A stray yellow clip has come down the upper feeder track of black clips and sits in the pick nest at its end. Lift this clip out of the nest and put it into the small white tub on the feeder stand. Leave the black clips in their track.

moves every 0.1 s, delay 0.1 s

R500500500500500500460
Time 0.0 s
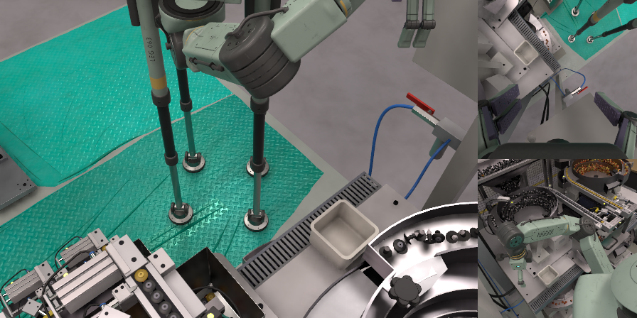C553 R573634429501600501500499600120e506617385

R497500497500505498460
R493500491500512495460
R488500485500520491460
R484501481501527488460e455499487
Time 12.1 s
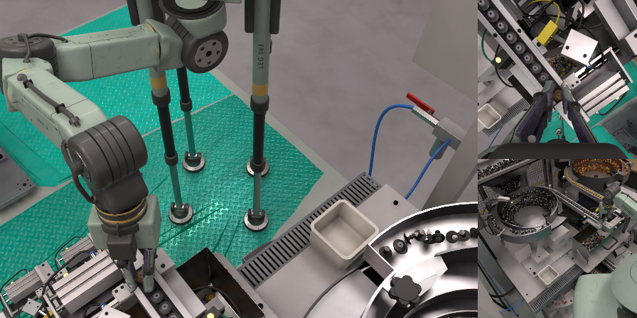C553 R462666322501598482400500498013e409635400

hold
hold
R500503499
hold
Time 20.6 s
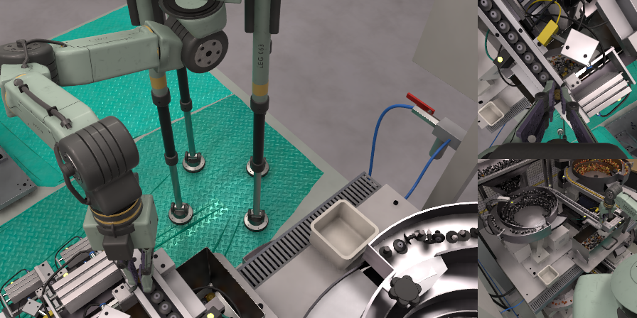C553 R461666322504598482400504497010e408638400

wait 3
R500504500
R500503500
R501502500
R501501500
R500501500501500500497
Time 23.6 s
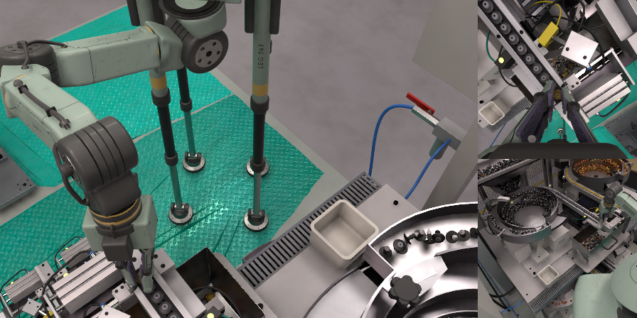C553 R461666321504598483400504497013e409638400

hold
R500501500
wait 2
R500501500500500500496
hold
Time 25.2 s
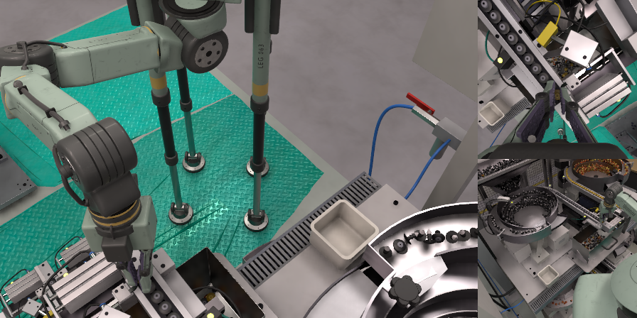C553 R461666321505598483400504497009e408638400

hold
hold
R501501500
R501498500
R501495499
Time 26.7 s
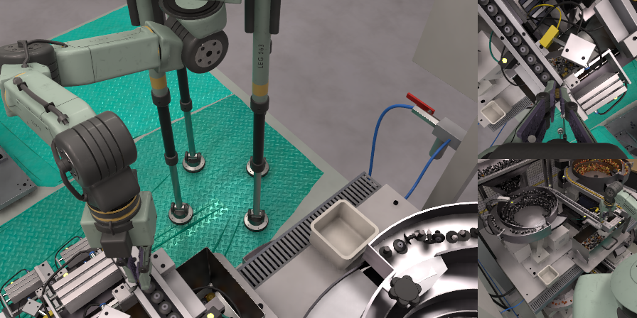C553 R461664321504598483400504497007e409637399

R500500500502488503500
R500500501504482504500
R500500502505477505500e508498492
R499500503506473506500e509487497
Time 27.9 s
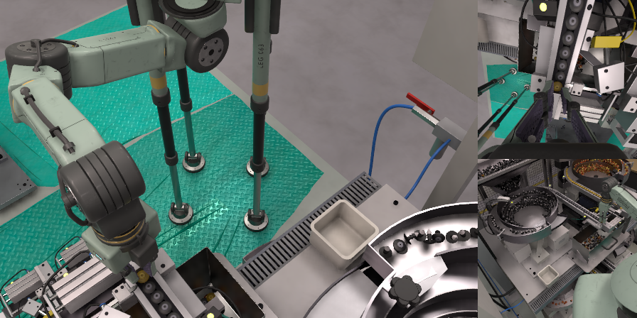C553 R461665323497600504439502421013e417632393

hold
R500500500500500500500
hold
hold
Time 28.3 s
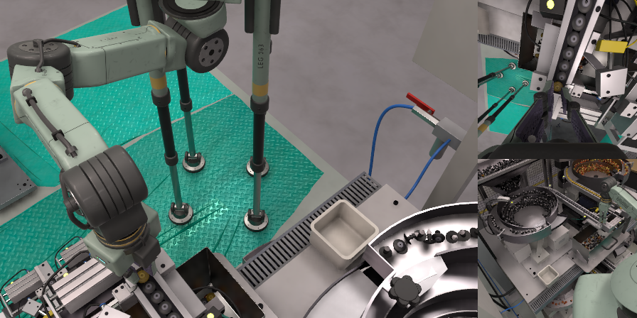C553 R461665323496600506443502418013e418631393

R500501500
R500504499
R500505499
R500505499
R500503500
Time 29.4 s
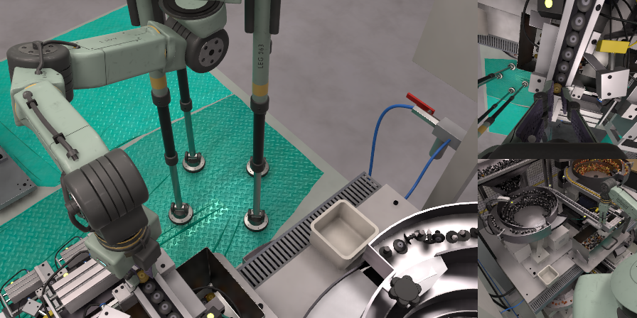C553 R461666323496600506442502418013e418632393

R501500502502514503500
R501501501502513503500
R500501501501509502500
R500502500e501496501
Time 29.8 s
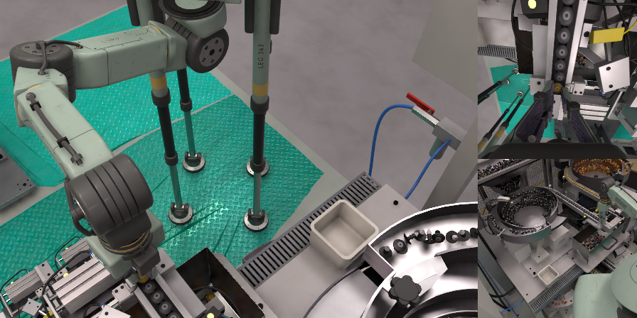C553 R461666323493599509428502430013e420631392

hold
R500503500
hold
hold
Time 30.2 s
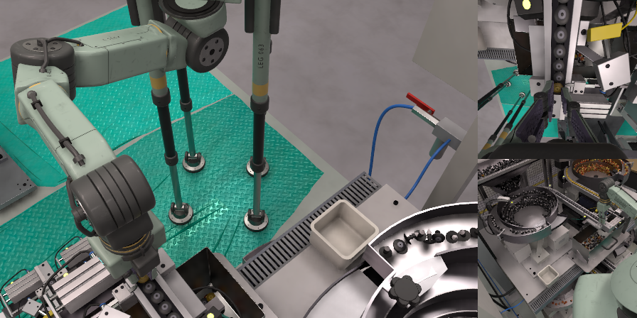C553 R461667323493599509426501433013e420630392

hold
R499502501
R499501501
R499500500500499500500
R499500500500493499500
R499500499500489498500
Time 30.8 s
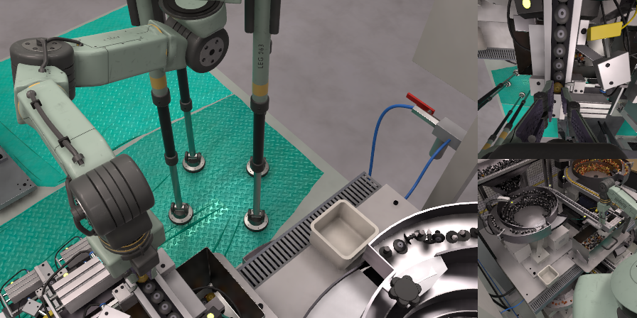C553 R461666323493599509426501432013e420630392

R499501499500492499500
R500502499
R500502500
hold
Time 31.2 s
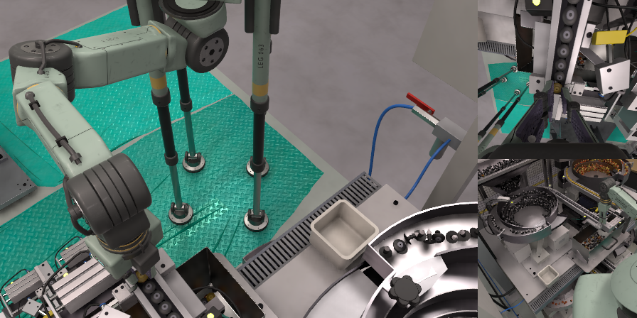C553 R460666323493599508434502425013e419631392

hold
R500503500
R500503500501500501496
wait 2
R500503500
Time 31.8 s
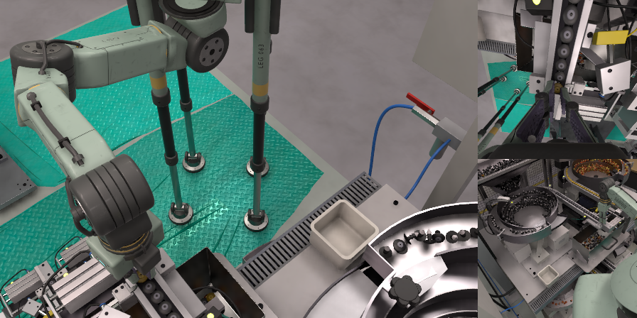C553 R460667323493599509434502425009e420631392

hold
hold
R500504500
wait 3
R501501500
R501499500
R501495500
R500492500
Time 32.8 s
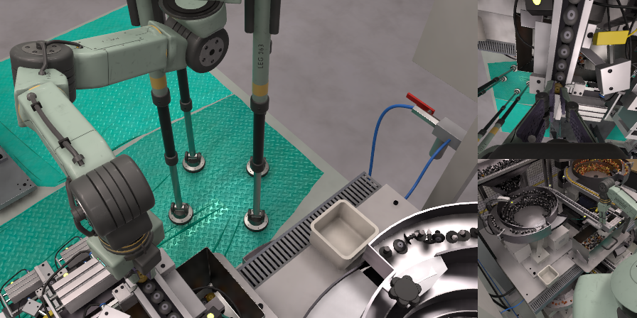C553 R460666323493599509434502425009e420631392

R500491500
R500492500
R500492500
R499492500
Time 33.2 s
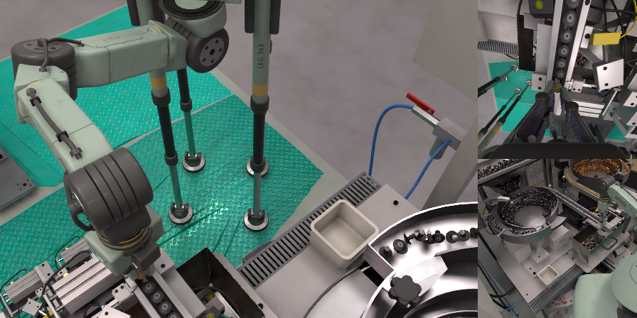C553 R461663323493599509434502425009e421630392

R500494499
hold
R501499500
R500499500
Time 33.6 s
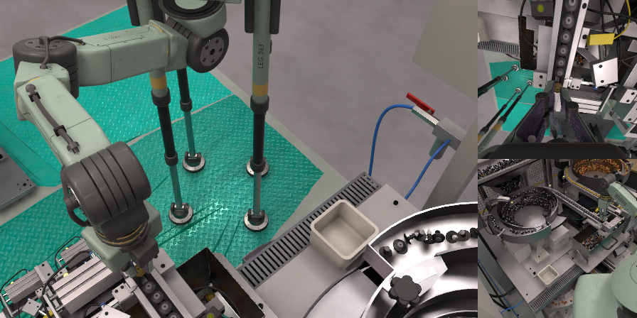C553 R461661323493599509434502425009e422629391

hold
hold
R503495502e502494502
R507490506500499500500
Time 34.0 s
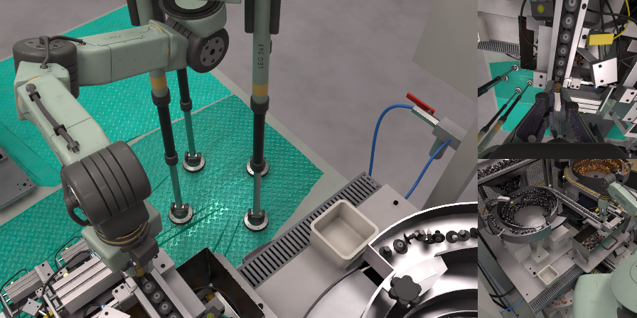C553 R461660323493599509434502425009e422628392

R515488513499499500500
R522490519498499500500
R529494525497499499500
R535497530495499498500e493493510
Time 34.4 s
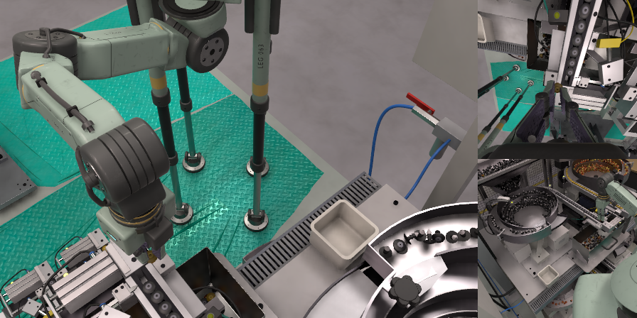C553 R466656328492599507435501424009e422625393

R538501532493498498500e492493512
R541505534491498497500e493495510
R542510534490498496500e493499508
R543515535490499495500e493500507
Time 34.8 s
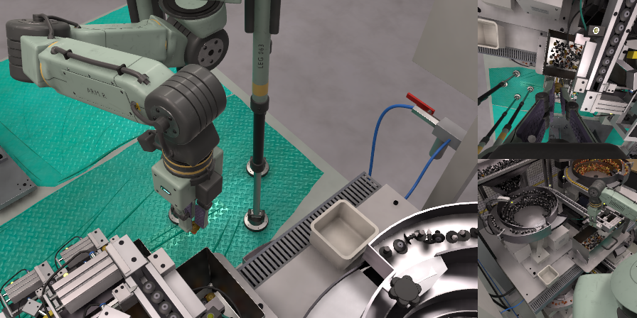C553 R483656341494600496437494423009e419623397

R542518535490498494500e494511498
R540519534489498493500e494520492
R539521532489498491500e496518492
R538522531490498491500e499509495
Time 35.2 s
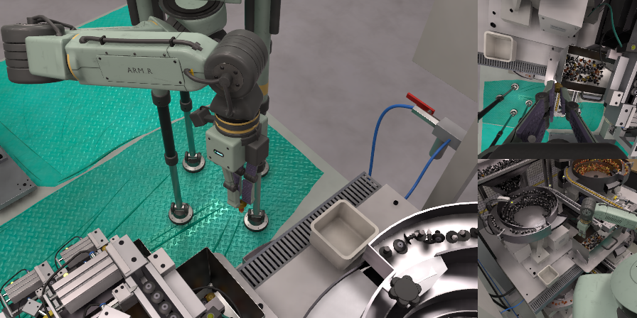C553 R500663356502598480438485423009e417626398

R538525531492498490500e503517487
R538528532493498490500e508524479
R537531531495498490500
R534532529497498491500
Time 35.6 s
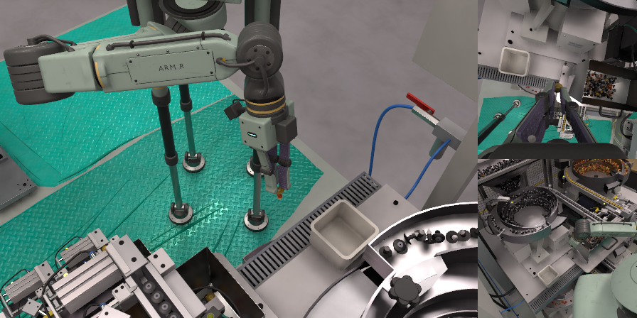C553 R517674369515593467438483424009e419633392

R533534526500497492500
R533536523503497492500
R532538521504498493500
R531540520504498495500
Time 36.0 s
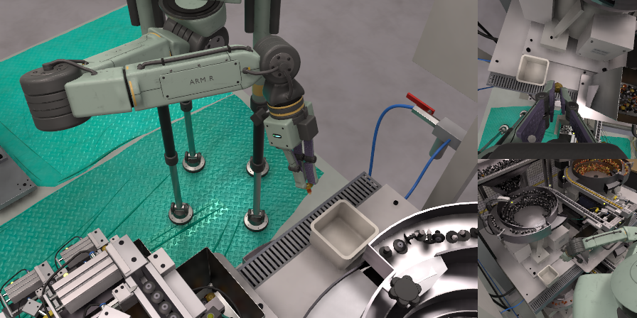C553 R531689381527590466438489422009e426638384

R531543518503498497500e534512478
R530544513502499498500e537513479
R527545507e535517480
R523543501501500499500e530521484
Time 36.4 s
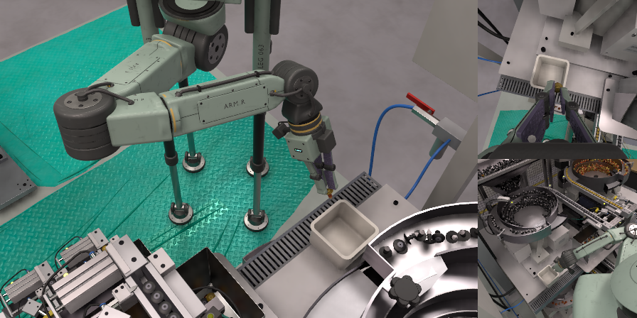C553 R544706388532590471440496420009e440643374

R515535496e518519490
R510528494
R504516495
R501505498
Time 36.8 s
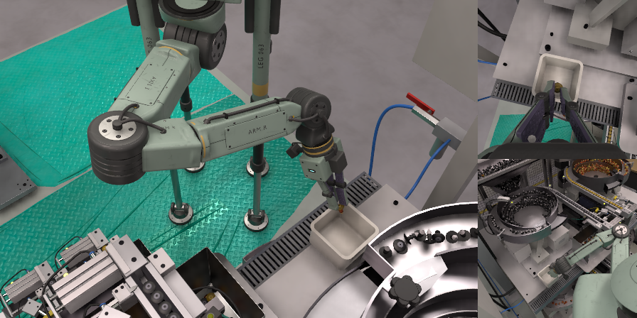C553 R552722388533590471440497420009e450651369

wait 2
R500500499
hold
R500500499
hold
R500500499
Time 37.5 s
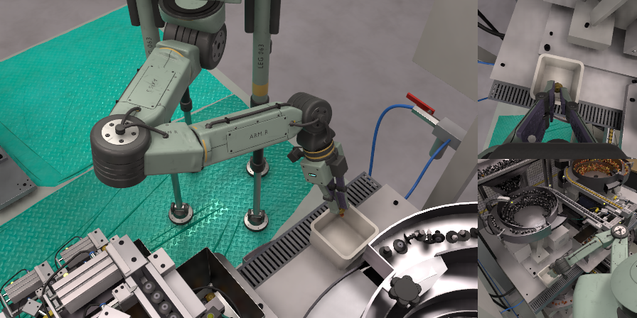C553 R552723387533590471440497420009e450652369

hold
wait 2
R504508498
R507517496
R510526493
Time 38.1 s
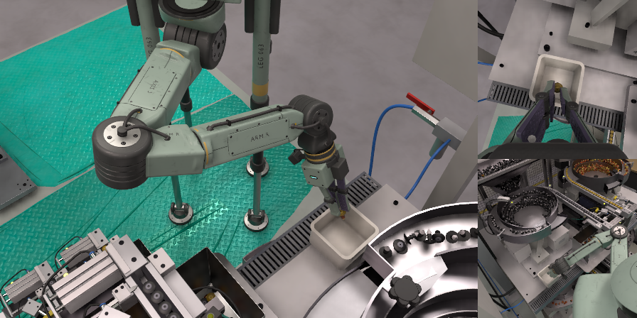C553 R553725386533590471440497420009e451653369

R511531490e513517496
R512531489e512515496
R513529490
R511525492
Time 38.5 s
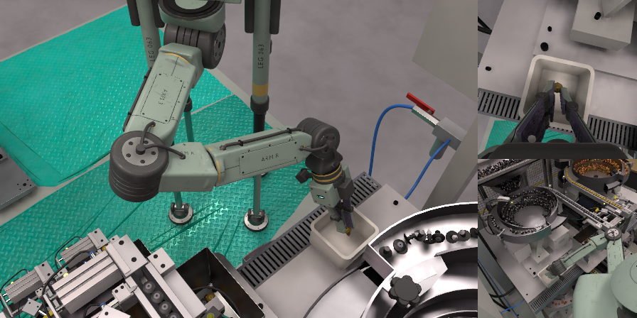C553 R559739381533590471440497420009e457662366

R508522494
R505517495
R503512496
R501507498
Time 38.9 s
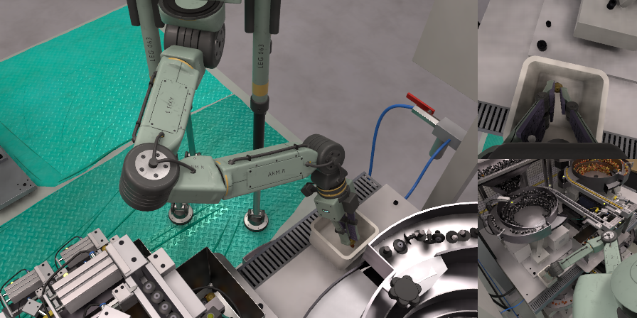C553 R562747379533590471440497420009e460668366

R501502500500500500510
hold
hold
hold
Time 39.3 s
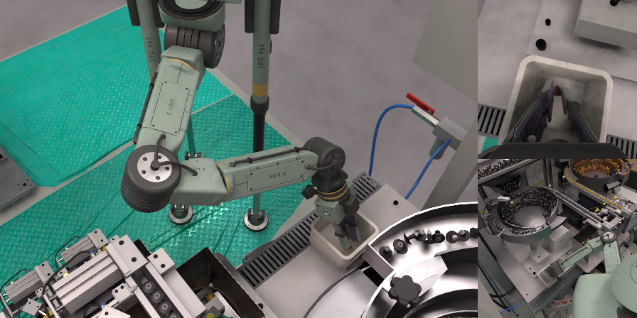C553 R562748379533590471440497420018e460668366

hold
hold
R499499500
R497493502
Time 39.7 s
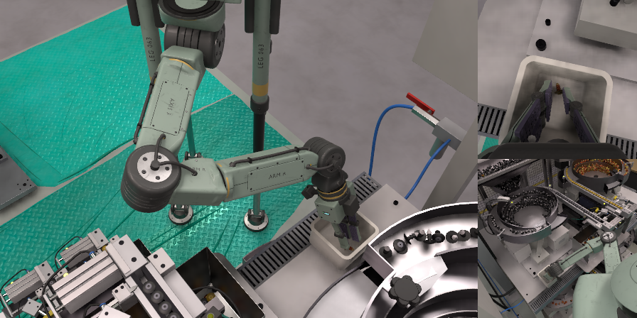C553 R562748379533590471440497420019e460668366

R494486504e495487500
R490477509
R486468511500500500540
R483459513500500500540e483473505
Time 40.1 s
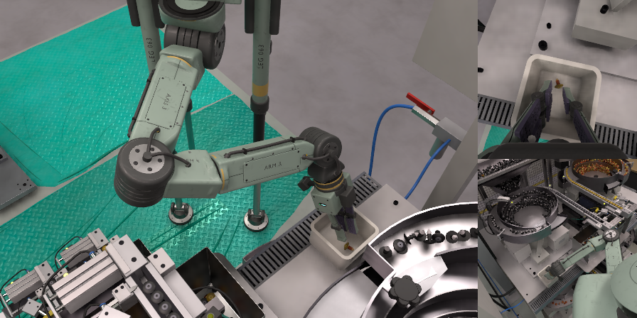C553 R559740382533590471440497420019e458664366

R483454512500500500540e483469507
R484451512500500500540e483467509
R486450513500500501540
R490453511500500501540
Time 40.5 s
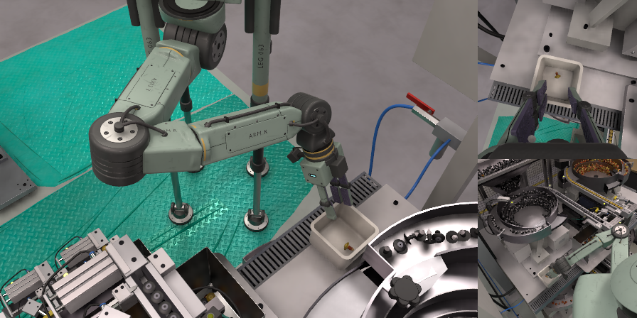C553 R551720387533590471440497420043e450651369

R494458509501500500540
R496468505501500500540
R497479503500500500540e496487505
R499490501500500500540
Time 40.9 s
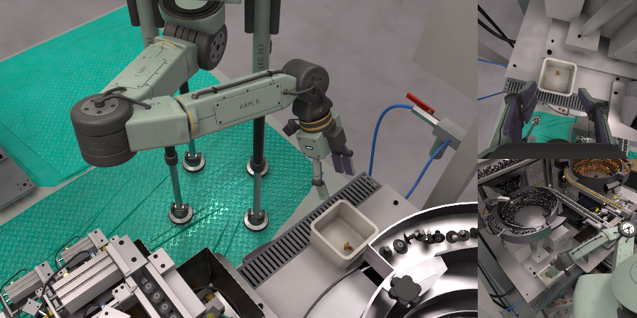C553 R548704391533590471440497420079e446643372

R500497500500500500537
hold
hold
hold
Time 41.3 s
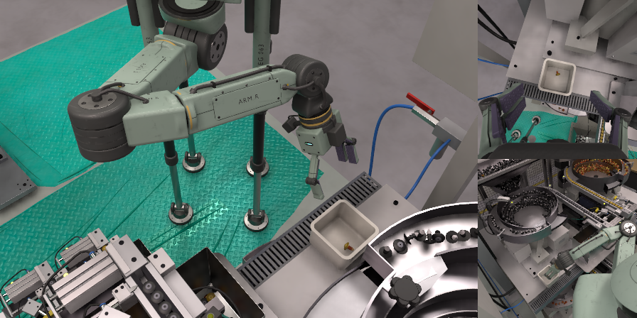C553 R548702391533590471440497420113e445641373

hold
hold
hold
hold
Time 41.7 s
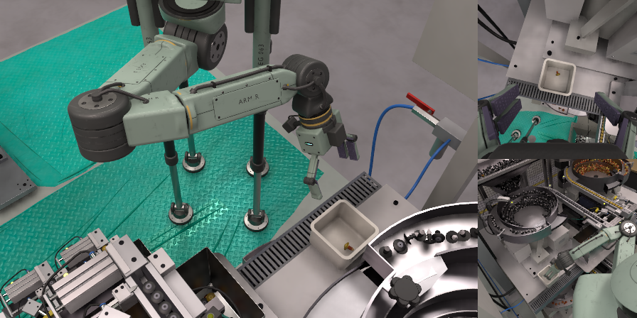C553 R548702391533590471440497420120e445641373

hold
hold
hold
hold
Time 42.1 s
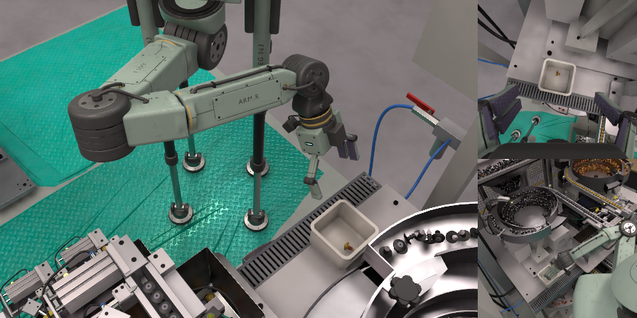C553 R548702391533590471440497420120e445641373

done
